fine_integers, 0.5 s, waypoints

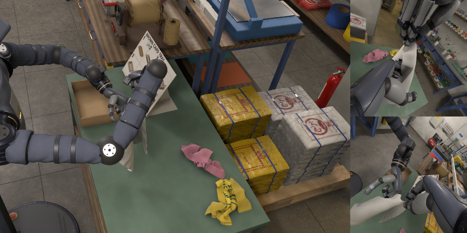R 556 -59 1313, 0 0 -100, -20 98 0, 0, tips 13 38 125, 18 49 125, 6 44 123, -10 43 56, -22 42 51. L 487 -88 1224, -23 -88 -41, -97 18 17, 40, tips 15 -19 125, 24 -75 125, 6 -74 126, -10 -40 66, -22 -39 59. Base. Camera 224 -1038 2270, 33 62 -72, 93 -36 11
55605,-5854,131278,-3093,31237,-12,0,1253,3763,12488,1752,4916,12497,579,4388,12265,-1003,4311,5580,-2169,4163,5103,48666,-8765,122414,14126,-15099,7087,4032,1469,-1903,12457,2350,-7459,12516,644,-7410,12557,-991,-3997,6618,-2172,-3927,5929,0,0,0

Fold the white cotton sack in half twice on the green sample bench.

55606,-5851,131288,-3099,31237,-16,24,1783,6312,11465,1970,3580,11973,510,3918,11952,-1017,4341,5558,-2105,4091,5127,48069,-8735,121053,14125,-15100,7088,4029,1467,-1899,12411,2349,-7474,12518,641,-7411,12519,-974,-4003,6555,-2106,-3952,5985,1,0,-4
